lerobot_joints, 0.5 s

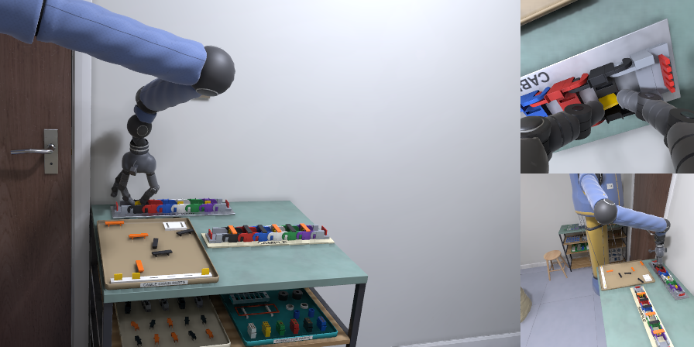R joints 73 36 -102 99 -60 -22 33, 741 -130 49, 16 11 -98, -43 90 3, 47, tips 0 -14 176, 15 20 181, -15 91 178. Torso joints 903. Base. Camera -618 -1371 717, 83 48 -29, 52 -85 10
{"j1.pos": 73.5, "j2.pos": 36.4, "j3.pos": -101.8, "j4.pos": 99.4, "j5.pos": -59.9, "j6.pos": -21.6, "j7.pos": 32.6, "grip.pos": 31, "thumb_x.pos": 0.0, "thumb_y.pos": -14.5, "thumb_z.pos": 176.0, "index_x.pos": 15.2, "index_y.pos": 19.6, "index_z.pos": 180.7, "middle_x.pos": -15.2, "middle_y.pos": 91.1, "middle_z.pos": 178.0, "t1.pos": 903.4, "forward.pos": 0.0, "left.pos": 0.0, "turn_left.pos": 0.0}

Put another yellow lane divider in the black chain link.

{"j1.pos": 73.1, "j2.pos": 36.5, "j3.pos": -101.3, "j4.pos": 98.7, "j5.pos": -59.7, "j6.pos": -19.6, "j7.pos": 32.0, "grip.pos": 21, "thumb_x.pos": 0.0, "thumb_y.pos": -8.0, "thumb_z.pos": 174.0, "index_x.pos": 15.2, "index_y.pos": 9.6, "index_z.pos": 177.4, "middle_x.pos": -15.2, "middle_y.pos": 90.8, "middle_z.pos": 178.1, "t1.pos": 903.3, "forward.pos": 0.0, "left.pos": 0.0, "turn_left.pos": 0.0}
